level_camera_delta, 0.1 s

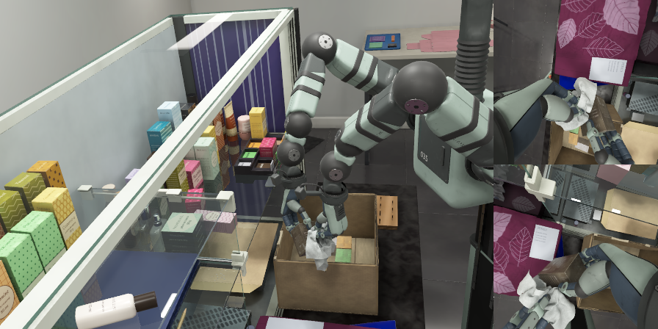R 60 754 1043, 40 64 -65, -49 75 44, 46, tips 13 12 105, 17 72 107, 3 70 106, -11 70 102. L 91 730 996, -49 72 49, -50 -70 52, 0, tips 9 -37 103, 18 -41 105, 3 -43 108, -10 -38 102. Base. Camera 1093, -5 46 88, 99 11 0

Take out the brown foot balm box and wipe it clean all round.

R500500500500500500485t499527493i500494500m501482496r500497499 L498504501500501499500t507473485i497517491m502514492r500500500 B500500500
